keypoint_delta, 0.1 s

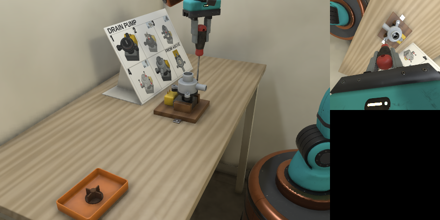R 114 276 999, 0 100 0, -91 0 -42, 32. Camera 526, 0 48 88, 100 0 0

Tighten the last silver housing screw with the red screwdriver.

R496502499494500469506500531
